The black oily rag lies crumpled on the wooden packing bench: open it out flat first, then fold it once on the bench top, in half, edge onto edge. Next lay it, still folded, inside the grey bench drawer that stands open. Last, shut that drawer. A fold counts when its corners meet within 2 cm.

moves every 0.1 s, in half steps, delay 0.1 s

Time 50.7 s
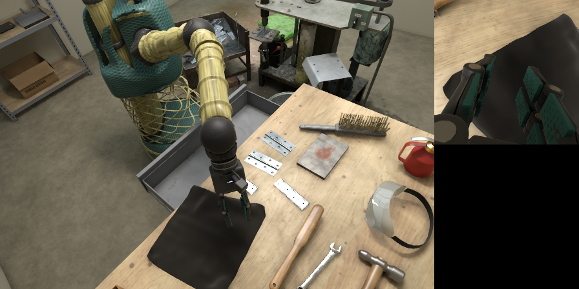C550 R497667332511589456403499475038e471618480

R570524527
R557518524498496499500
R542510521498496499500
R526506516
R513502511
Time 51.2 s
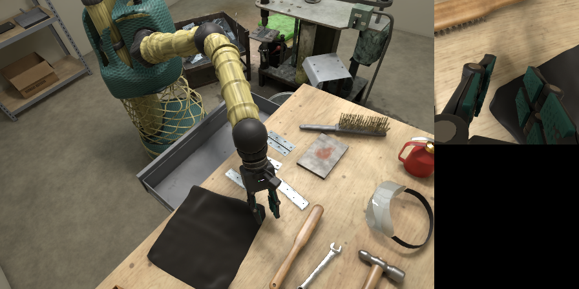C550 R516675337513588455404499472038e480623486

hold
hold
hold
hold
hold
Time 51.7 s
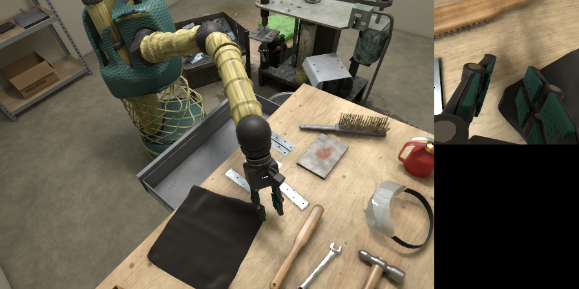C550 R517674339513588455404500471038e480624485

R494514499
R488522503
R484526504500500498500e488518476
R484526504e489514478
R485522506
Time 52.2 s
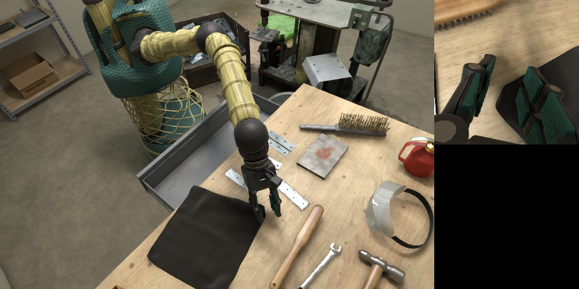C550 R515678339514588455404500472038e480624486

R491516506500500500490
R495508505
R497502505500500500485
R500502502
R502500500500500500491
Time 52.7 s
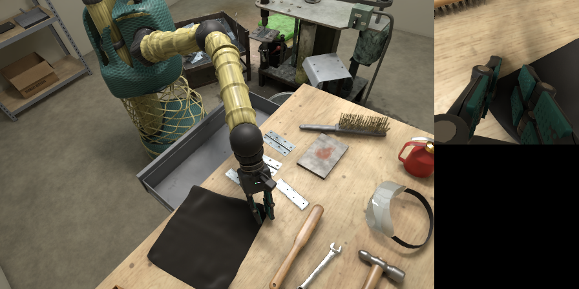C550 R513681339514588455404500472019e480623486

R500502502
R497502505500500500495
R499502504500500500495
R500500502
hold
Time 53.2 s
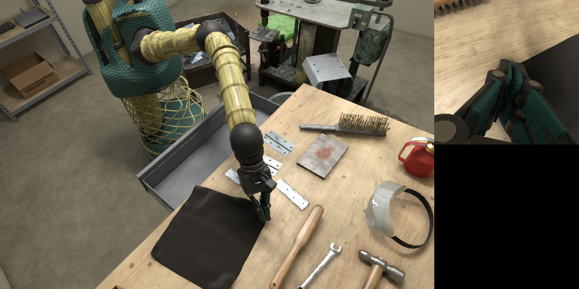C550 R513681339514588455404500472003e480624486

hold
hold
hold
R500490502
R504478501
R506466501
